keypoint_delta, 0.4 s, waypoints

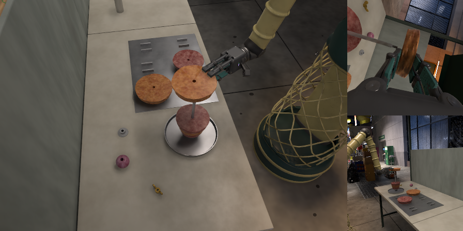R 130 628 624, -81 6 -59, -5 -100 -3, 30. Base. Camera 966, 0 82 58, 100 0 0

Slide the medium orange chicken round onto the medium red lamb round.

R504502493500478498502518500 B500500500
